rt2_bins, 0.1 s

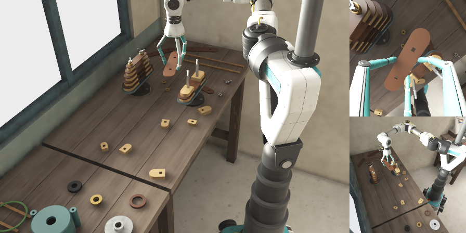R 250 -605 172, 1 -1 -100, -93 36 -1, 65, tips 0 -42 199, 33 19 199, -32 19 200. Base. Camera 481 841 1051, -12 -77 -63, -98 17 -3

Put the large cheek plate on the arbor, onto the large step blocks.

0 123 137 134 128 128 116 182 128 128 128 128 128 128 128 128 128 128 128 128
